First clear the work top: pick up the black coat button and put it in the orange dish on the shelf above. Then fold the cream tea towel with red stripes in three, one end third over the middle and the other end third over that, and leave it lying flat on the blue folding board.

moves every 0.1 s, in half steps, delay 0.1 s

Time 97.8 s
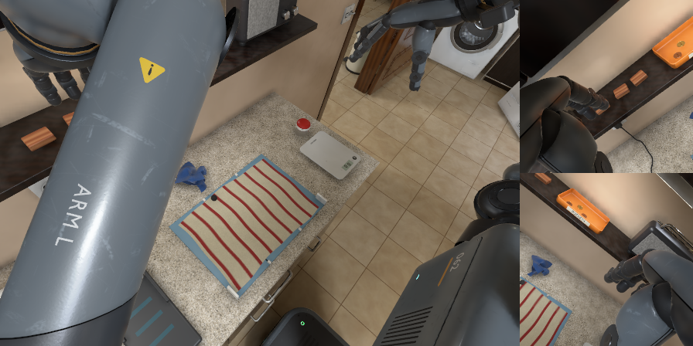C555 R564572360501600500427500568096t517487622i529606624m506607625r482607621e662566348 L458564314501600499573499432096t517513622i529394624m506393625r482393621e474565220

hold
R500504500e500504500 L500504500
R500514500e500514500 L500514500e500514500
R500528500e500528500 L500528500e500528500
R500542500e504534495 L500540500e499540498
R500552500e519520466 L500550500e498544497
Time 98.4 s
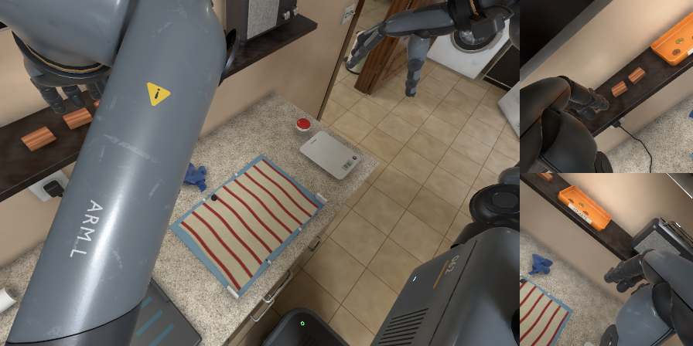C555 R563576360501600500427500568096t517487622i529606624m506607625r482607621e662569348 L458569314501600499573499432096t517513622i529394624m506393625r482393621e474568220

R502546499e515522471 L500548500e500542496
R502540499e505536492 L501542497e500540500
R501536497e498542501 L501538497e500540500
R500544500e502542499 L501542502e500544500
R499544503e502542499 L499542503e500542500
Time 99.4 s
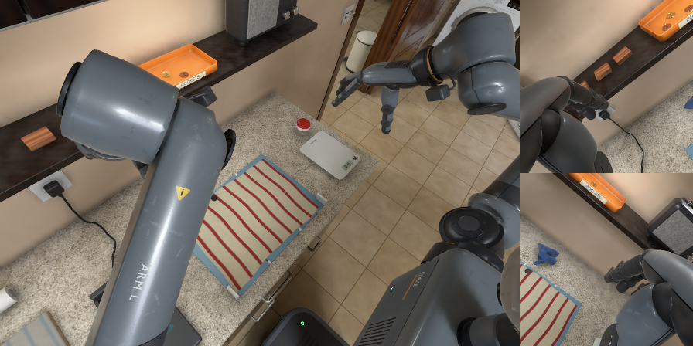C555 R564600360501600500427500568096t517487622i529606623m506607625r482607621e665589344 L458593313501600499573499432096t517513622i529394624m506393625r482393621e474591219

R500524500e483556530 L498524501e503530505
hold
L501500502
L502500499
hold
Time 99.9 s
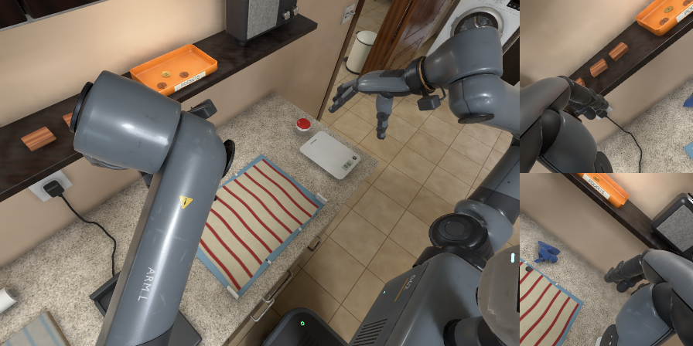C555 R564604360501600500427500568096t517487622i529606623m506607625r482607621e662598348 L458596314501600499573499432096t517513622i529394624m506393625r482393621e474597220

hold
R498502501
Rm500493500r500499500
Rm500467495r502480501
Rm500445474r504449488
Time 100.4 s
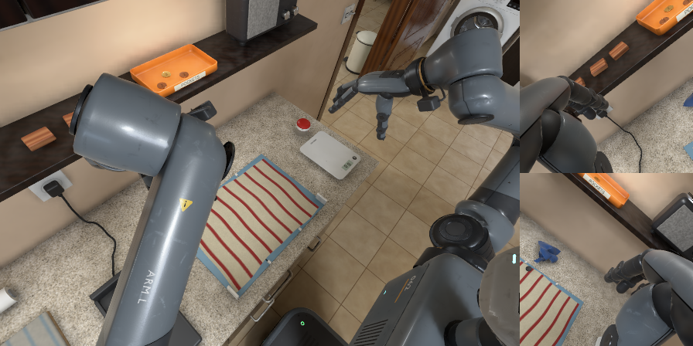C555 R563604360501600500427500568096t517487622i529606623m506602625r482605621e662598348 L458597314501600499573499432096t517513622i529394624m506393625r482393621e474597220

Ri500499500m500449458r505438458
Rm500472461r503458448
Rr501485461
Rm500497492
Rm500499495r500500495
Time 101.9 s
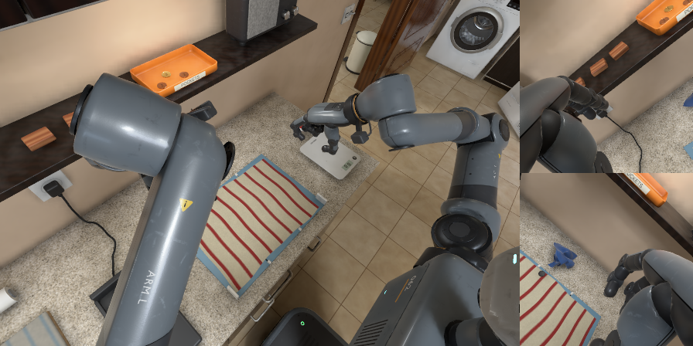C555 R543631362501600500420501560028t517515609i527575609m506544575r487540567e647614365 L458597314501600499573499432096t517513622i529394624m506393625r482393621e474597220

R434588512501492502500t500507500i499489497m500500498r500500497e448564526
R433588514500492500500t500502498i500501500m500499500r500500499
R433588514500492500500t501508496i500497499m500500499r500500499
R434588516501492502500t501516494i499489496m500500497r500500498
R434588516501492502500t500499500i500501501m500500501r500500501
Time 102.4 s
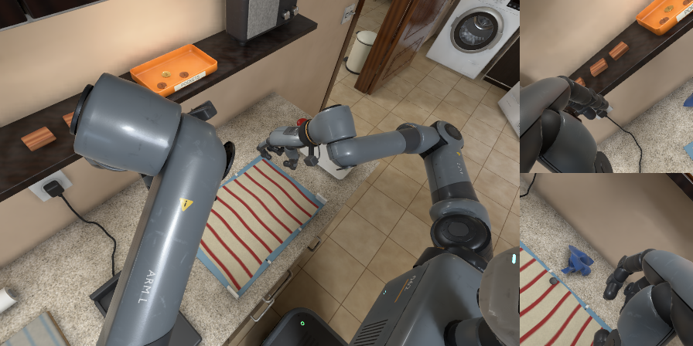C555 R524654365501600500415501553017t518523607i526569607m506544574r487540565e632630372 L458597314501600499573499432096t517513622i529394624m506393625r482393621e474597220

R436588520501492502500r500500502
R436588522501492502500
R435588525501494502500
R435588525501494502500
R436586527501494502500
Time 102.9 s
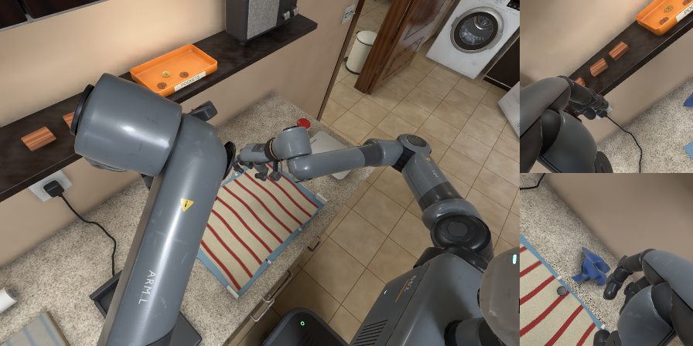C555 R506678370501600500412501547020t517521608i526571609m506543575r487540567e619644372 L458597314501600499573499432096t517513622i529394624m506393625r482393621e474597220

R436586529501494502500e449534488
R437584531501494502500e448528486
R437584531501496502500
R440582529501496502500
R445576529501496502500
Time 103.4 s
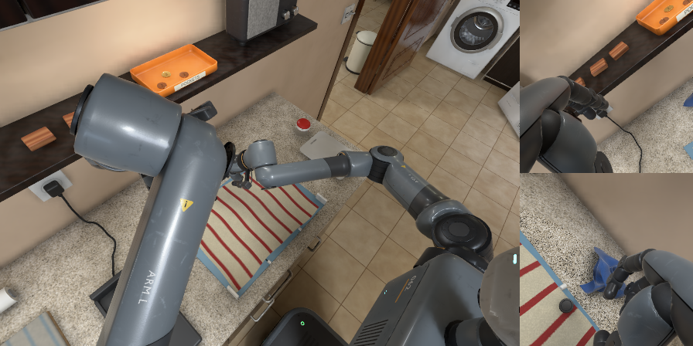C555 R489701376501600500409501541020t517520608i526572609m506543575r487540567e604653369 L458597314501600499573499432096t517513622i529394624m506393625r482393621e474597220

R459558524
R473538517499498503500
R489518512
hold
hold
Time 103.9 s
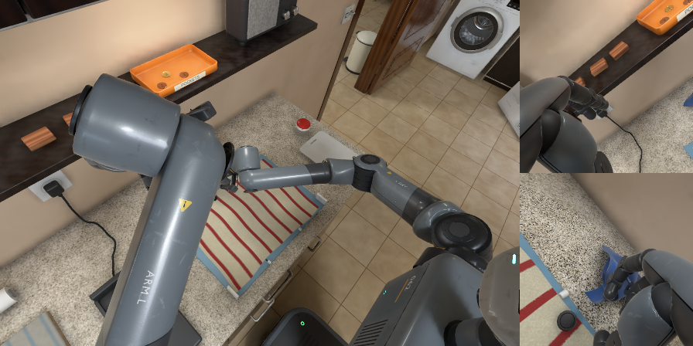C555 R480712380500600500408500539020t517520608i526572609m506543575r487540567e593658364 L458597314501600499573499432096t517513622i529394624m506393625r482393621e474597220

hold
hold
hold
R499510491t500501500i500499500
R498520482t500506499i499495498m500500498r500500498
R496528472t500502500i500499500m500500499r500500499
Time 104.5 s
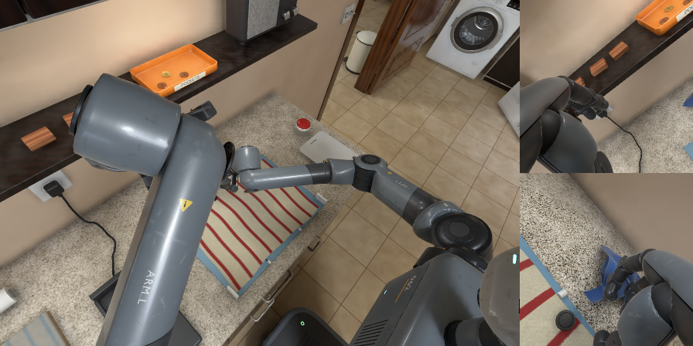C555 R480713380500600500408500539020t517521608i526571609m506543575r487540567e593658364 L458597314501600499573499432096t517513622i529394624m506393625r482393621e474597220

R494532468t500506499i499495499m500500498r500500498
R495534477t500499500i500501501m500500501r500500501
R498532489
R501524497
R502520499
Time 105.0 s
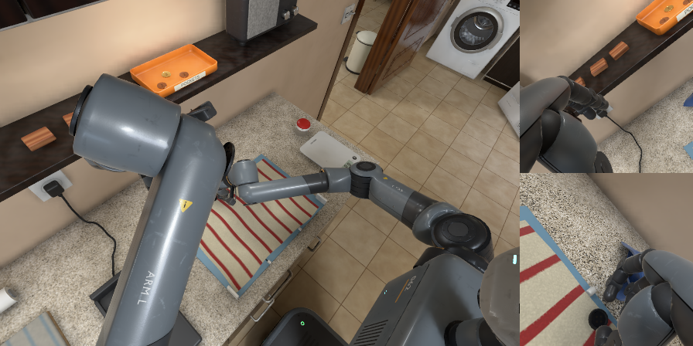C555 R479721374500600500408500539015t517524607i526569609m506543575r487540566e592663361 L458597313501600499573499432096t517513622i529394624m506393625r482393621e474597220

hold
R500504500
R500500500
hold
hold
R500504500
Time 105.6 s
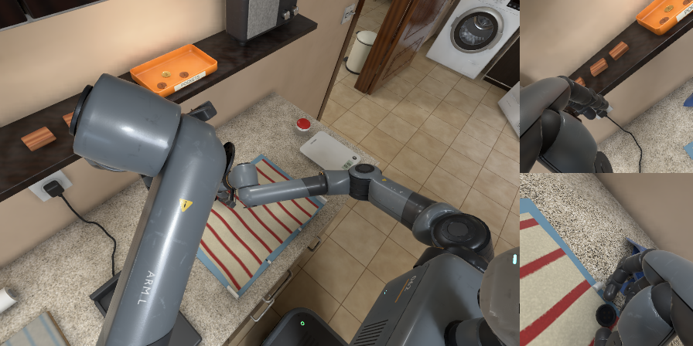C555 R479724374500600500408500539017t517523607i526569609m506543575r487540566e592664360 L458597314501600499573499432096t517513622i529394624m506393625r482393621e474597220

R500506500
hold
hold
hold
R500504500
R500506500
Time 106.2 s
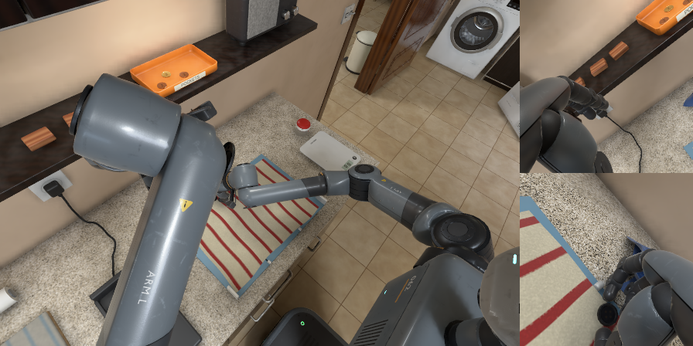C555 R479725374500600500408500539017t517523607i526569609m506543575r487540566e592664360 L458597314501600499573499432096t517513622i529394624m506393625r482393621e474597220

R502506499
hold
Rt500500501i500501501
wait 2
R501500502
R501498502i500501501
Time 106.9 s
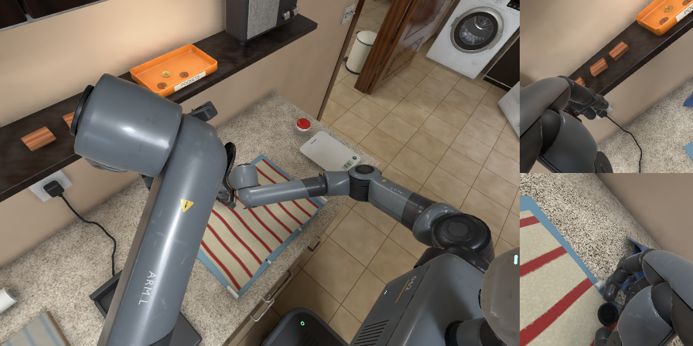C555 R479725374499600500408499539016t517523607i526569609m506543575r487540566e592665360 L458597313501600499573499432096t517513622i529394624m506393625r482393621e474597220

R499498506
R498498508
Re496490505
R499500503
hold
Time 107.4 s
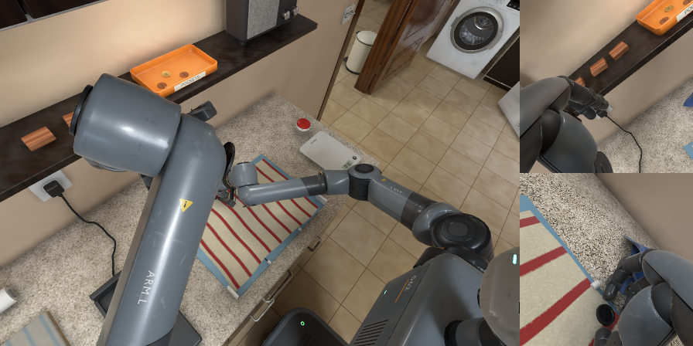C555 R479724375500600500408500539017t517523608i526570609m506543575r487540566e591663360 L458597314501600499573499432096t517513622i529394624m506393625r482393621e474597220

Rt500503500i500497500
Rt500505500i499495500
Ri500495500
Ri500495500
Ri500495500
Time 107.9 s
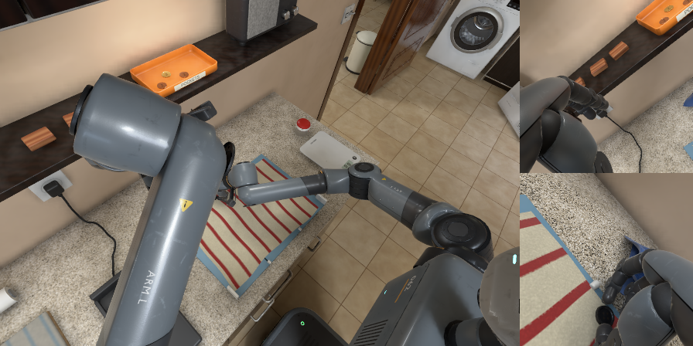C555 R479725375500600500408500539010t517528608i526565609m506543575r487540566e591663361 L458597314501600499573499432096t517513622i529394624m506393625r482393621e474597220

Rt500501500i500494500
Rt500500499i500497499
Rt501503498i500496497m500500497r500500497
R500500500t501504498i500496497
R500494500i500496498m500500497r500500497
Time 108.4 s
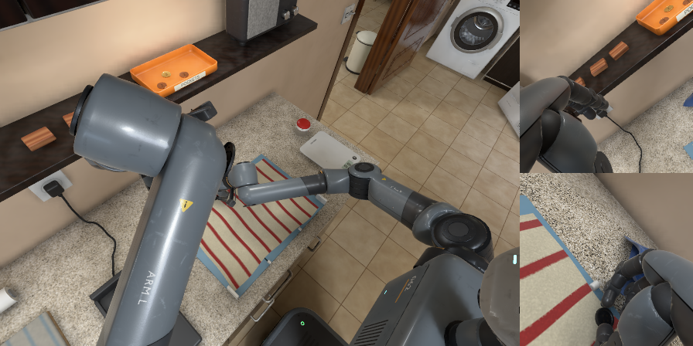C555 R479724375500600500408500539008t517528608i525561609m506544573r487540565e591663361 L458597314501600499573499432096t517513622i529394624m506393625r482393621e474597220

R500486500t500502499i500497499m500500497r500500497
R500480500m500500497
R500478500r500501498
R500470500
R500464500
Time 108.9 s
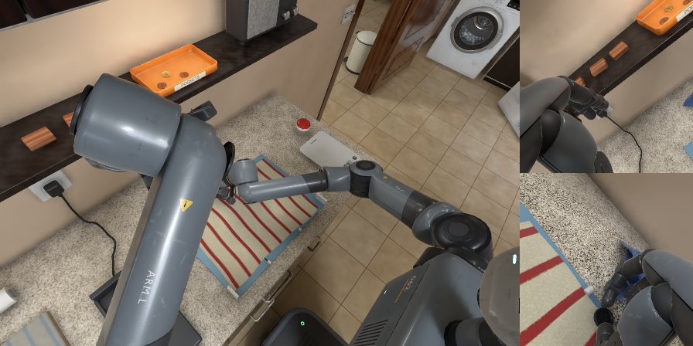C555 R479720375500600500408500539008t517528607i525561609m506544569r487541561e592662361 L458597314501600499573499432096t517513622i529394624m506393625r482393621e474597220

R500474500
hold
hold
hold
R502484499504498500500
R506464498507494500500
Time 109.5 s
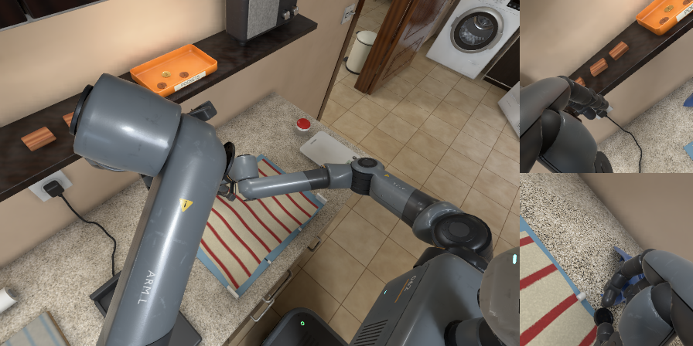C555 R479716375500600500408500539008t517528607i525561609m506544569r487541561e592660363 L458597314501600499573499432096t517513622i529394624m506393625r482393621e474597220

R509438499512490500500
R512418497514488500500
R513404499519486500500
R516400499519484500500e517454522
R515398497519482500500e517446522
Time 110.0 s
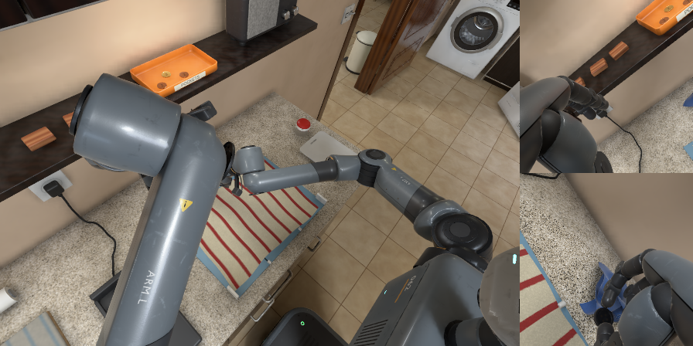C555 R481698375499599512405495530008t517528607i525561609m506544569r487541561e596653367 L458597314501600499573499432096t517513622i529394624m506393625r482393621e474597220

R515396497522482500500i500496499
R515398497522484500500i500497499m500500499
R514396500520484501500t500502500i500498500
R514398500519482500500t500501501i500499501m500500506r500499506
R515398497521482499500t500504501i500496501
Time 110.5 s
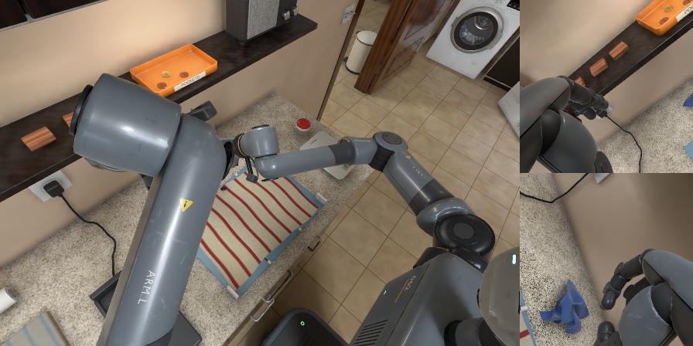C555 R485670376494595531401490513004t517530607i525558608m506544568r487541561e601640372 L458597314501600499573499432096t517513622i529394624m506393625r482393621e474597220

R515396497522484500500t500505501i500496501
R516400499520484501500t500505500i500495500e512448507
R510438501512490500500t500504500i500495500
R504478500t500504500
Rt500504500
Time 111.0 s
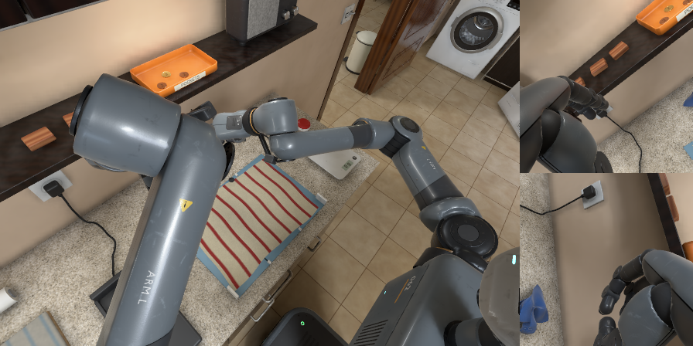C555 R489645376489588546401489497000t517536608i524552609m506544575r487540567e604628373 L458597313501600499573499432096t517513622i529394624m506393625r482393621e474597220

Rt500501500i500504500
R500510504497500499500t500495500i501510500
R503524508494500499500t500489500i501514500
R505546518492500498500t500485500i502517500
R506570527486498497500t500487501
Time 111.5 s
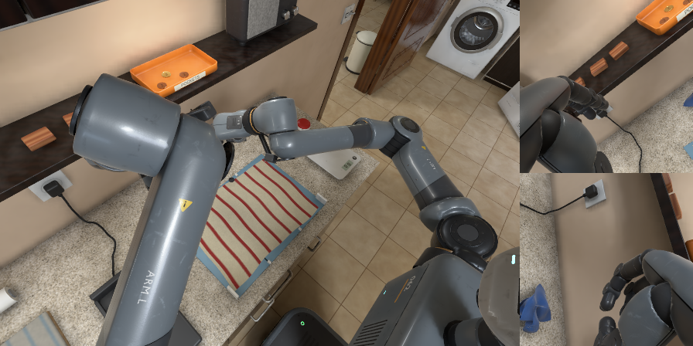C555 R489648377489589544401490497002t517533608i525560609m506544575r487540567e604629373 L458597314501600499573499432096t517513622i529394624m506393625r482393621e474597220

R507584533482498495500
R507592536482498495500t500497500
R507596536481498496500t500499499
R508596535481498496500
R508592535481498496500e502526496
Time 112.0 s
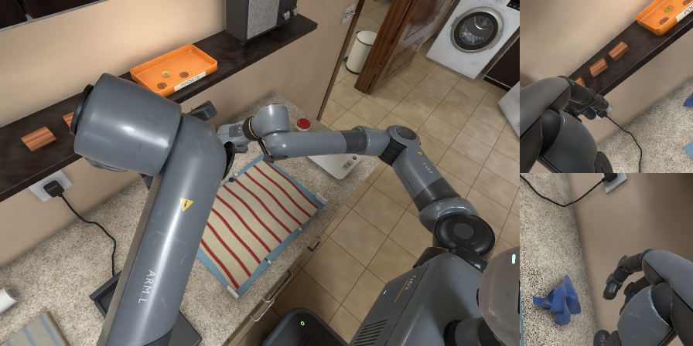C555 R491670385493595529400493497020t517521608i526572609m506544575r487540567e607638373 L458597314501600499573499432096t517513622i529394624m506393625r482393621e474597220

R508596538481498496500e495524496
R508596538481500496500
R507596536480500494500
R507590536482498495500
R506584532485498495500
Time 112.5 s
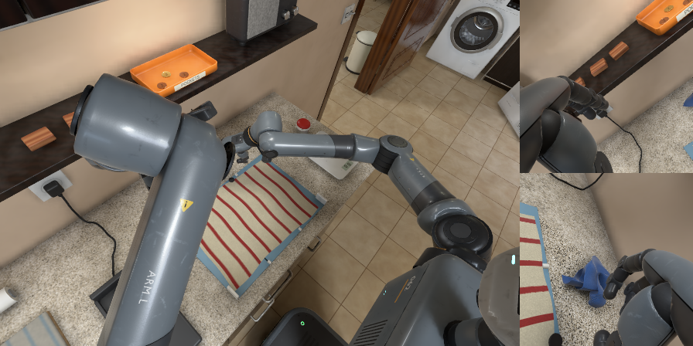C555 R493696394497599511400498496020t517521608i526572609m506544575r487540567e605646371 L458597314501600499573499432096t517513622i529394624m506393625r482393621e474597220

R506566525488500496500
R504546517492500498500
R502524511496500500500
R502508503
R501498502500500500500
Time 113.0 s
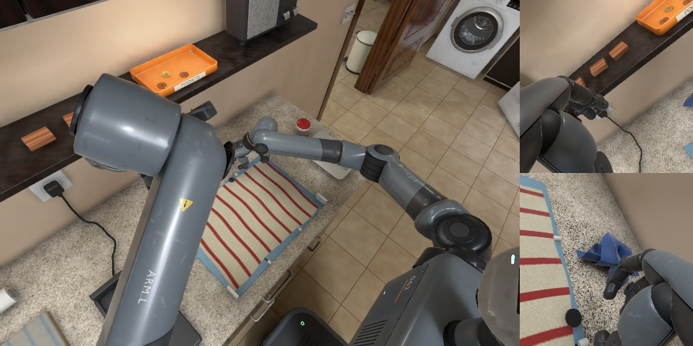C555 R494713399500600500400500495020t517521608i526572609m506544575r487540567e599652368 L458597314501600499573499432096t517513622i529394624m506393625r482393621e474597220

R500498500
hold
Rt500501500i500499500
R500508496
R499518491t500504499i500497499m500500498r500500498
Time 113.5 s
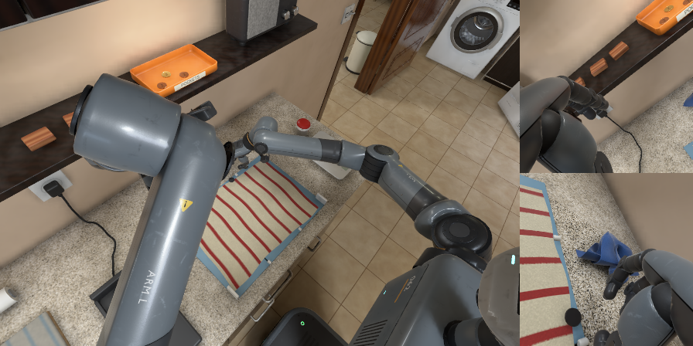C555 R494713400500600500400500495020t517521608i526571609m506544575r487540567e599652368 L458597314501600499573499432096t517513622i529394624m506393625r482393621e474597220

R496530486t500503500i500497500m500501500r500500501
R493538481t500501500i500498500m500501500r500500501
R494540483t500498500m500500501r500500501
R496536491t500499500i500499500
R499528498t500502499i500497499m500499499r500500498
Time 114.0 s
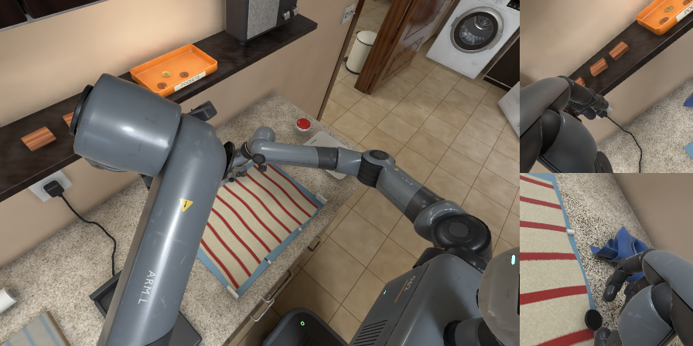C555 R493721396500600500400500495017t517523607i526568609m506544575r487540567e598656367 L458597314501600499573499432096t517513622i529394624m506393625r482393621e474597220

R500522500t500502500i500499500m500500501r500500499
R500514500t500501500i500501500r500500501
Rm500500501r500500501
Rt500500501
hold
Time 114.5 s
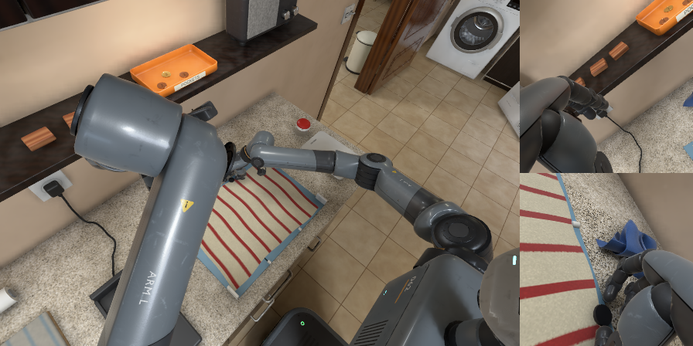C555 R492725396500600500400500495015t517525607i526568609m506544575r487540567e597658365 L458597313501600499573499432096t517513622i529394624m506393625r482393621e474597220

hold
R502506499
R502508499
R500510500
hold
Rt500499502
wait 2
R500506500
R499500498t500500502i500499500
R499500498t500504501i500495500
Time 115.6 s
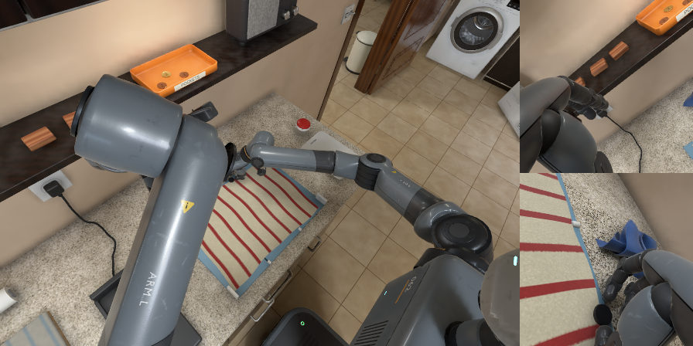C555 R492725396500600500400500495014t517525607i526568609m506544575r487540567e597658365 L458597313501600499573499432096t517513622i529394624m506393625r482393621e474597220

Rt500505500
Ri500495500
Ri500495500
Rt500498500i500499500
Rt501502499i500497499m500500497r500500498
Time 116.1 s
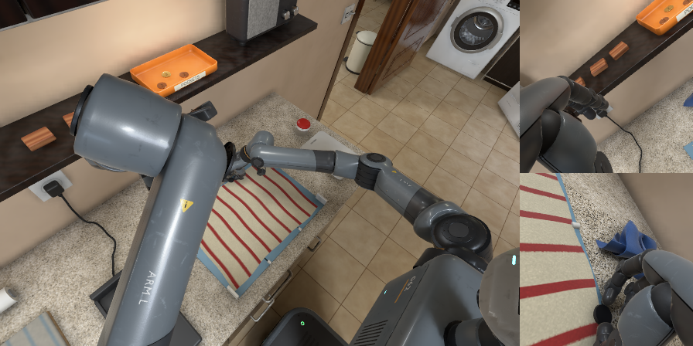C555 R492725396500600500400500495008t517528608i525563609m506544575r487540567e597658366 L458597313501600499573499432096t517513622i529394624m506393625r482393621e474597220

Rt501503498i500496498r500500497
Rm500500497r500500497
R502496499m500500497r500500497e500490504
R500488500m500500497r500500497
R498482501m500500497r500500497
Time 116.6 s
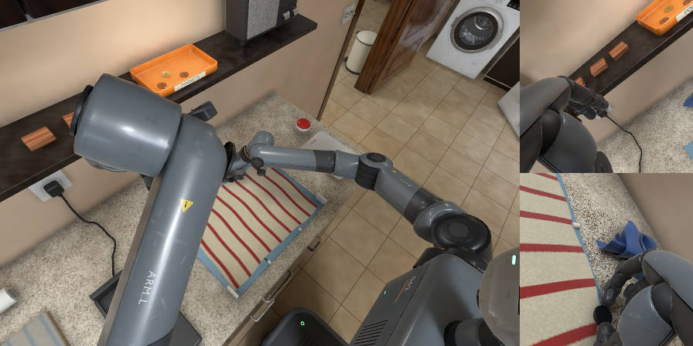C555 R492725395500600500400500495008t517528607i525562609m506544572r487540563e597657366 L458597314501600499573499432096t517513622i529394624m506393625r482393621e474597220

R500480500t500503500m500500497r500500497
R502472499
R500462500t500502500i500497499m500500497r500501498
R500470500t501501499m500500499r500501500
R500486500
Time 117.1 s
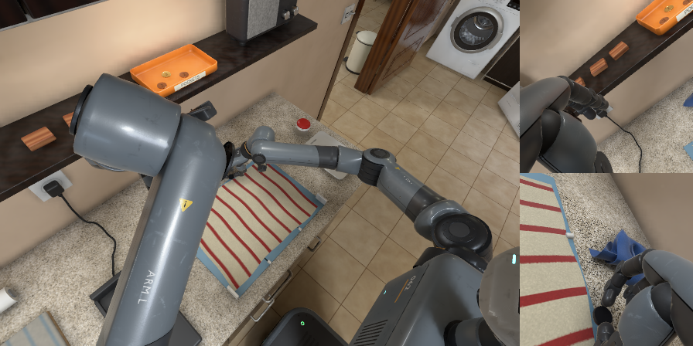C555 R492718395500600500400500495008t517529607i525562609m506544567r487541559e599654367 L458597314501600499573499432096t517513622i529394624m506393625r482393621e474597220

Rm500500502r500500501
Rr500500501
R500500500
R502488499
R502472496506498501500
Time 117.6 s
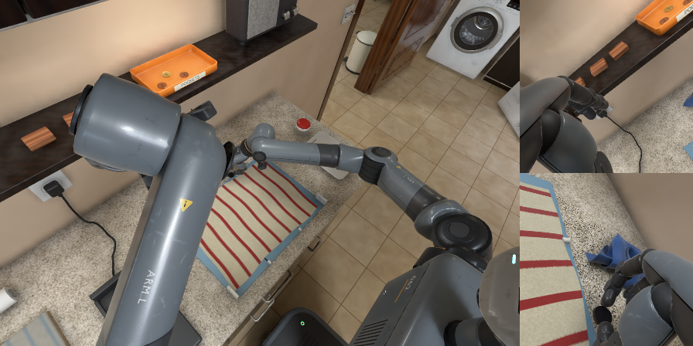C555 R492716396500600500400500495007t518529607i525562609m506544568r487541560e599653368 L458597314501600499573499432096t517513622i529394624m506393625r482393621e474597220

R503448491511496502500
R507426488514494503500
R507408486517492504500
R507400486518492505500
R507398486518492505500t500502500
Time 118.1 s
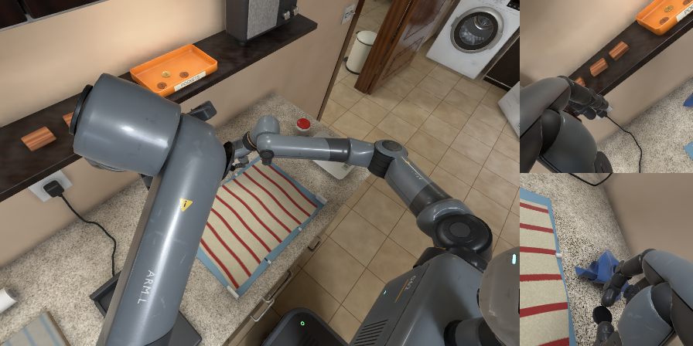C555 R493700394497599510400498491007t518529607i525562609m506544568r487541560e605648371 L458597314501600499573499432096t517513622i529394624m506393625r482393621e474597220

R507396486519492504500i500496498e526454512
R506398484519492504500t500503499m500500499r500500499e523454509
R506400484519492504500t500503499m500500498e514456507
R507398486518492505500i500497499m500500499
R507396486518492505500t500502500r500500501
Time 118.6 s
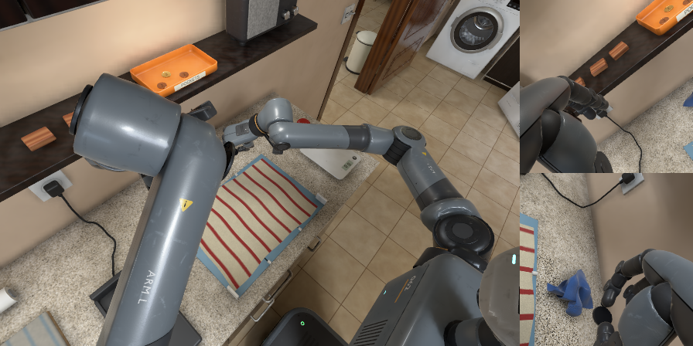C555 R495673390491596528402496483008t517529607i525562609m506544567r487541560e612636374 L458597314501600499573499432096t517513622i529394624m506393625r482393621e474597220

R509398485519492504500m500500501
R509398485519492504500
R507398486519492504500
R507398486519492504500
R504398488519490504500
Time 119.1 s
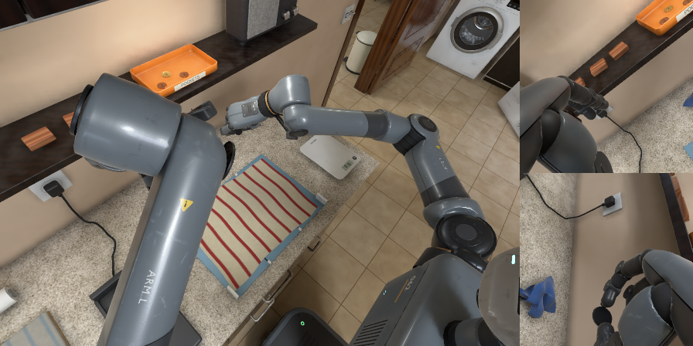C555 R497645387484588544403495475008t517528608i525562609m506544568r487541561e614626374 L458597314501600499573499432096t517513622i529394624m506393625r482393621e474597220

R502398492520490506500e498458497
R493398497520492506500
R484400505523492506500
R468414521523490506500
R453426538523490506500
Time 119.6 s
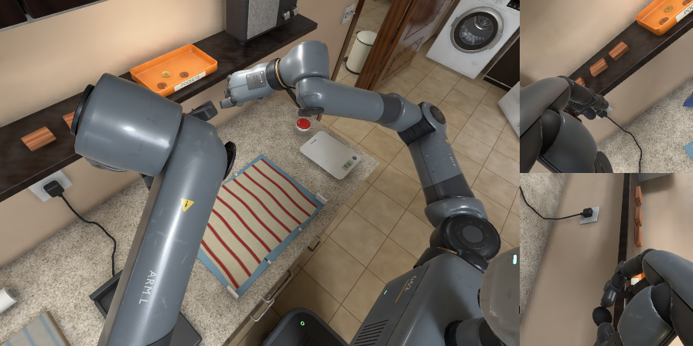C555 R496617386475577559406496466008t517528608i525562609m506544568r487541561e611616373 L458597314501600499573499432096t517513622i529394624m506393625r482393621e474597220

R437450550520492506500
R427476561518494505500t501503498m500500501
R423496566515494505500t501504498i499496498m500501500
R423504569514496503500t501505498m500500499r500500499
R426508567512496504500t501504499i500495498m500500498
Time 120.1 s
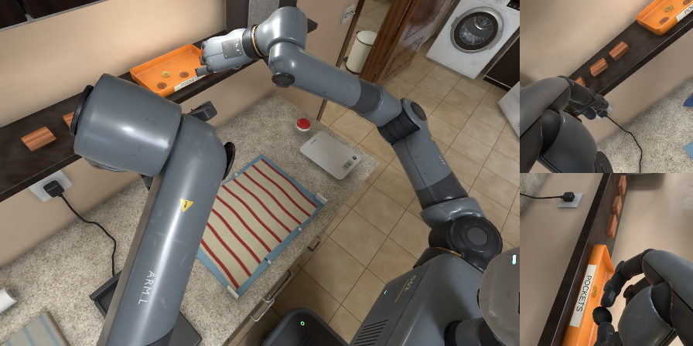C555 R479605400467565569409498458007t517529607i525562610m506544568r487541561e594613369 L458597314501600499573499432096t517513622i529394624m506393625r482393621e474597220

R430508562512496504500m500500498r500501498
R445508547509498503500
R461506532507498503500
R480504520
Rm500500499
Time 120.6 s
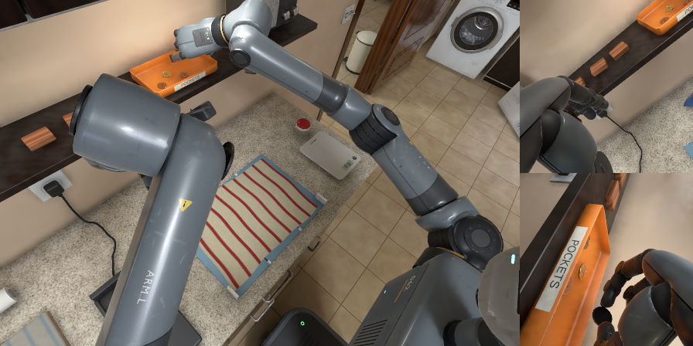C555 R462607415464559573411500455007t517529607i525562610m506544566r487542559e576611360 L458597314501600499573499432096t517513622i529394624m506393625r482393621e474597220

Rt501502500i500497498m500500501
R502500499501500502500r500499501
Rm500500502r500499502
Rm500500502
hold
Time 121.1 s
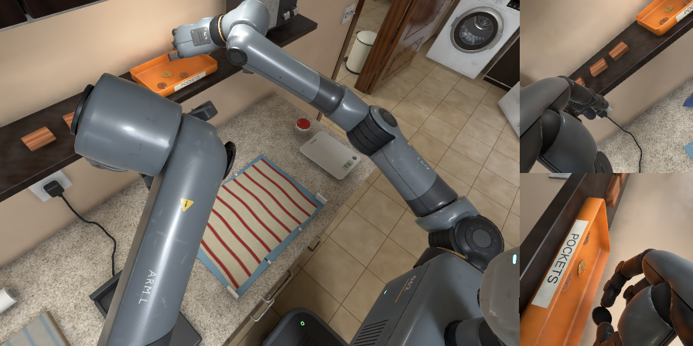C555 R461607416463557573411500455008t517529608i525562610m506544567r487541559e574611359 L458597314501600499573499432096t517513622i529394624m506393625r482393621e474597220

R499508503
R499520503
R497530502
R497534502e506510510
R497534502
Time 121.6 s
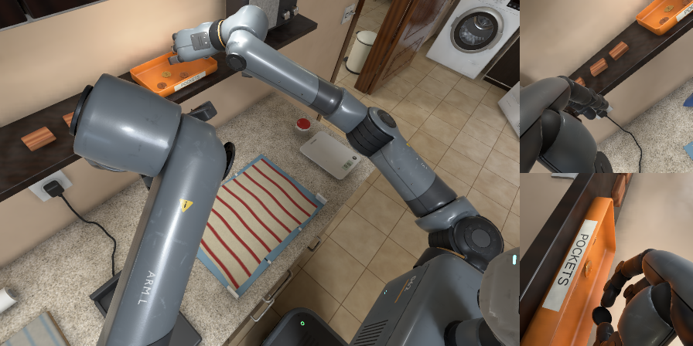C555 R461610416463557573411500455008t517528608i525562609m506544568r487541560e575613360 L458597314501600499573499432096t517513622i529394624m506393625r482393621e474597220

R497528499
R497520499
hold
hold
hold
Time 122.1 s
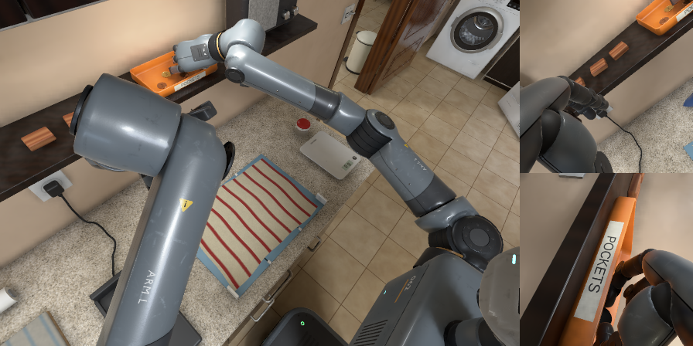C555 R460617417463557573411500455008t517528608i525562609m506544568r487541560e576615362 L458597314501600499573499432096t517513622i529394624m506393625r482393621e474597220

hold
Rr500500501
Rt500501499i500499499
Rt500499500i500501500r500500499
Rr500500499
Rt500498500i500502500
Rt500496500i501506500m500500502r500499502
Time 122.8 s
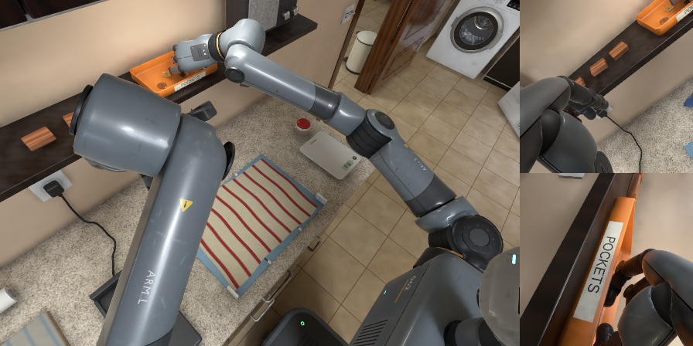C555 R460617416463557573411500455009t517528608i525562609m506544568r487541560e576615362 L458597314501600499573499432096t517513622i529394624m506393625r482393621e474597220

Rt500497500m500500504r500499504
Rt500499500i500503500m500500505r500499505
Rr500500504
R503488498m500500503
R506472494t500499500i500501500
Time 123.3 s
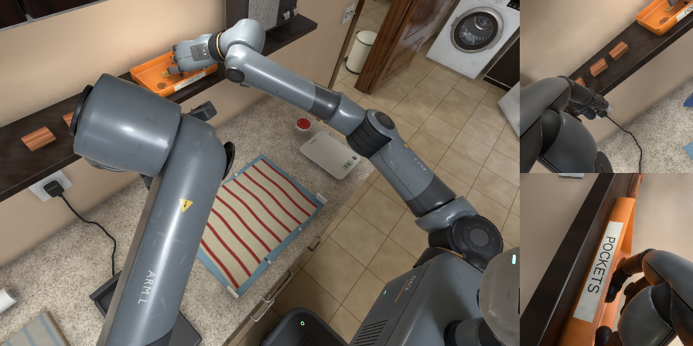C555 R460617416463557573411500455014t517525608i526568609m506544573r487540566e576615362 L458597314501600499573499432096t517513622i529394624m506393625r482393621e474597220

R515454486498504501500t500496500i500504500r500500501
R526444478492508503500t500496500
R538446471487514506500
R547460465481522507500
R550474463478526510500
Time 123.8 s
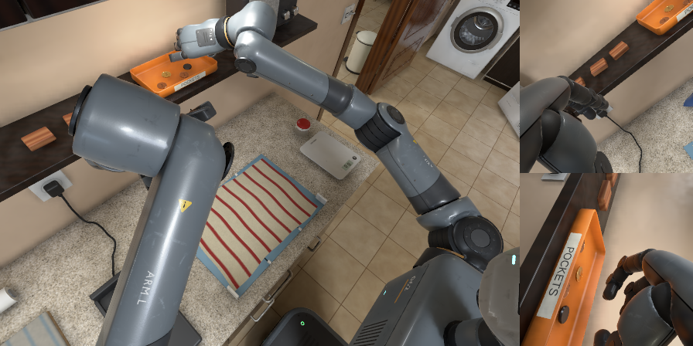C555 R467604411467561572407494463020t517521608i526571609m506544575r487540567e580611363 L458597313501600499573499432096t517513622i529394624m506393625r482393621e474597220

R548480464478526510500
R548484464478526510500
R548482464478526510500e539494513
R548484464478526510500
R545484466478526510500
